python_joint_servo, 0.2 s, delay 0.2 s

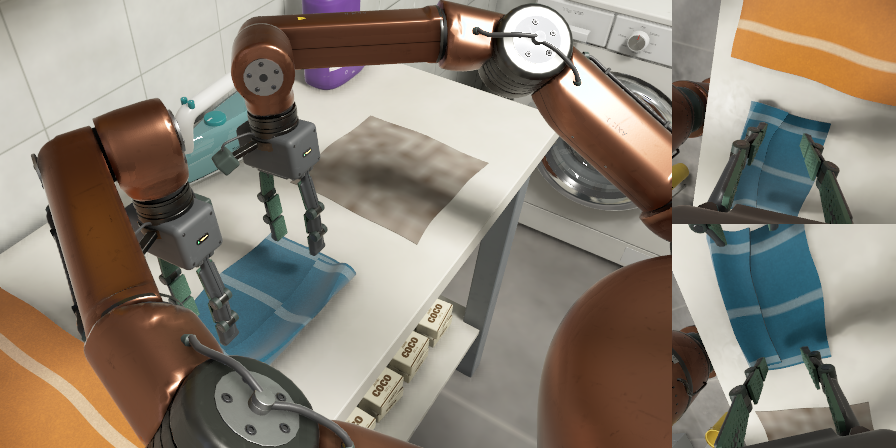R joints 139 34 -109 53 -42 96 -48, 676 30 73, -14 0 -99, 99 0 -14, 59. L joints 138 63 -111 70 -53 98 118, 676 222 73, -15 0 -99, 99 0 -15, 60. Torso joints 121. Camera 245 549 727, 41 -60 -69, -82 -57 0
right.servo_j([2.427, 0.586, -1.903, 0.934, -0.738, 1.676, -0.841])
right.gripper.move(0.059)
left.servo_j([2.406, 1.106, -1.938, 1.220, -0.921, 1.719, 2.062])
left.gripper.move(0.060)
torso.move(0.121)

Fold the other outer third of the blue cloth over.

right.servo_j([2.364, 0.478, -1.930, 0.668, -0.767, 1.725, -0.974])
right.gripper.move(0.065)
left.servo_j([2.347, 0.999, -1.939, 1.015, -0.939, 1.709, 1.963])
left.gripper.move(0.066)
